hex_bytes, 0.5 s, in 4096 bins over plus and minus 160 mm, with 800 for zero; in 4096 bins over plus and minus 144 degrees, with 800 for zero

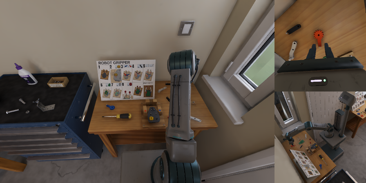R 343 629 638, 0 100 0, 91 0 -41, 28. Base. Camera 683, 0 73 68, 100 0 0

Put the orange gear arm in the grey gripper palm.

7E97E58D8800800800BF0800800800
